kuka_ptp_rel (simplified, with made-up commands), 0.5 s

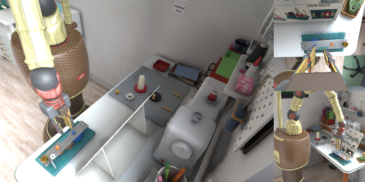R joints 41 16 41 98 3 25 -39, 399 -317 881, 1 1 -100, -9 -100 -1, 30. Torso joints 287. Base. Camera 821 -559 1542, -29 64 -71, 87 49 8

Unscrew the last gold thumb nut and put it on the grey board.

PTP_REL {A1 8.21, A2 8.35, A3 -4.29, A4 -10.81, A5 -0.89, A6 6.82, A7 8.33}
